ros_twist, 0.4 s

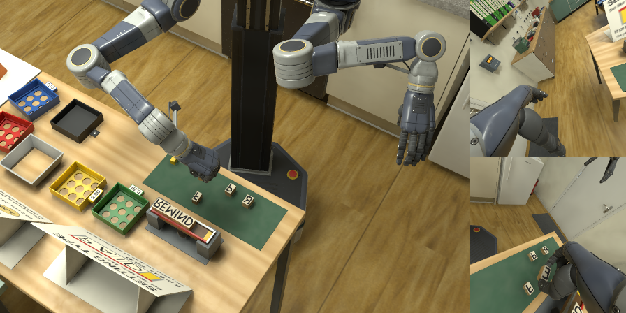R 462 -83 118, 0 -4 -100, -5 100 -4, 15, tips 16 26 124, 15 65 125, 7 45 63, -10 41 57, -22 41 51. L 422 398 299, 0 0 -100, -100 0 0, 96, tips 15 12 123, 21 -106 124, 4 -106 125, -13 -107 122, -28 -104 102. Base. Camera 1327 100 1408, -59 -7 -81, -13 99 1

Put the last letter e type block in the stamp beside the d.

right_twist: {linear: {x: 0.131, y: 0.005, z: -0.002}, angular: {x: -0.07, y: 0.03, z: -1.88}}
right_gripper: {position: 0.000}
right_thumb: {thumb_x: 0.000, thumb_y: 0.000, thumb_z: 0.000}
right_index: {index_x: 0.000, index_y: 0.000, index_z: 0.000}
right_middle: {middle_x: 0.000, middle_y: 0.000, middle_z: 0.000}
right_ring: {ring_x: 0.001, ring_y: 0.004, ring_z: -0.003}
right_little: {little_x: -0.001, little_y: 0.003, little_z: -0.002}
left_twist: {linear: {x: 0.000, y: 0.000, z: 0.000}, angular: {x: 0.00, y: 0.00, z: 0.00}}
left_gripper: {position: 0.096}
left_thumb: {thumb_x: 0.000, thumb_y: 0.000, thumb_z: 0.000}
left_index: {index_x: 0.000, index_y: 0.000, index_z: 0.000}
left_middle: {middle_x: 0.000, middle_y: 0.000, middle_z: 0.000}
left_ring: {ring_x: 0.000, ring_y: 0.000, ring_z: 0.000}
left_little: {little_x: 0.000, little_y: 0.000, little_z: 0.000}
cmd_vel: {linear: {x: 0.000, y: 0.000}, angular: {z: 0.000}}
